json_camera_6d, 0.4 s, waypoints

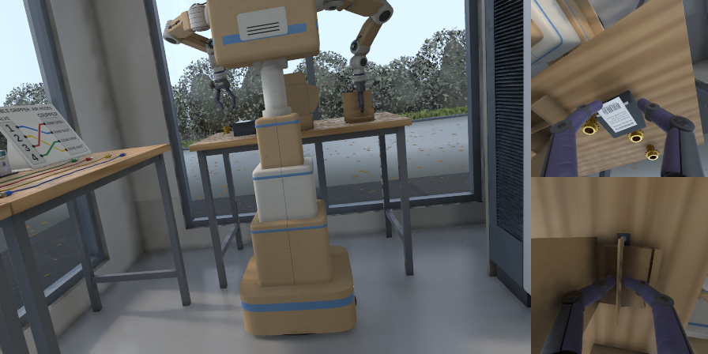R 495 -347 1977, 15 93 33, -9 34 -93, 10, tips 0 -14 146, 0 13 146. L -200 -367 2009, 20 93 31, -84 0 54, 50, tips 0 34 146, 0 -33 147. Base. Camera 1004, -13 -97 -20
{"right": {"position": [0.495, -0.347, 1.977], "rotation": [0.985, -0.106, -0.138, -0.094, 0.344, -0.934], "gripper": 0.010, "thumb": [0.000, -0.014, 0.146], "index": [0.000, 0.013, 0.146]}, "left": {"position": [-0.200, -0.367, 2.009], "rotation": [-0.504, 0.375, -0.778, -0.839, 0.001, 0.544], "gripper": 0.050, "thumb": [0.000, 0.034, 0.146], "index": [0.000, -0.033, 0.147]}, "base": [0.000, 0.000, 0.000]}

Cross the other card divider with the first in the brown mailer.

{"right": {"position": [0.497, -0.338, 1.981], "rotation": [0.985, -0.101, -0.137, -0.101, 0.302, -0.948], "gripper": 0.000, "thumb": [0.000, -0.007, 0.146], "index": [0.000, 0.007, 0.146]}, "left": {"position": [-0.201, -0.367, 2.009], "rotation": [-0.504, 0.375, -0.778, -0.839, 0.001, 0.544], "gripper": 0.051, "thumb": [0.000, 0.034, 0.146], "index": [0.000, -0.034, 0.146]}, "base": [0.001, 0.000, -0.001]}
